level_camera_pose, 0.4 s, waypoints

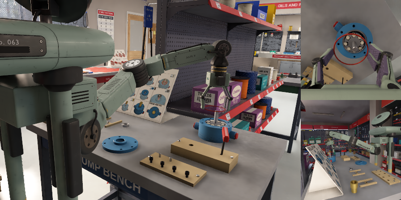R 287 259 977, -1 100 0, 100 1 8, 92. Base. Camera 399, 1 24 97, 100 -3 0
R572565494499600500600501508092 B500500500

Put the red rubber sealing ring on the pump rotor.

R575575495500600500600500508089
